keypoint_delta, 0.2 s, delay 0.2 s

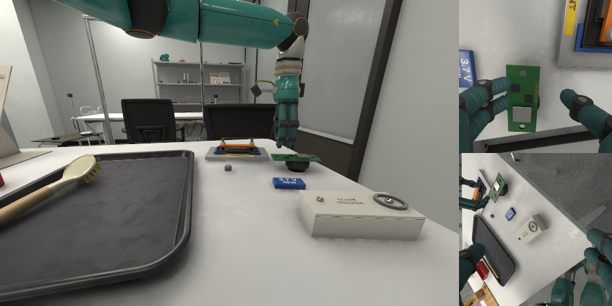R 370 -42 128, -47 77 44, 56 64 -52, 109, tips 0 -64 145, 12 63 146, -12 62 147. L 134 92 426, 0 100 0, 6 0 100, 53, tips 0 36 145, 12 -34 146, -12 -35 146. Base. Head 22 17. Camera 918, 0 29 96, 100 0 0

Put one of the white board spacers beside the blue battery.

R500500500497497502502502497t500500500i500500500m500499500 L470484544499500489501500509t500493499i500506499m500506499 B500500500 E501500
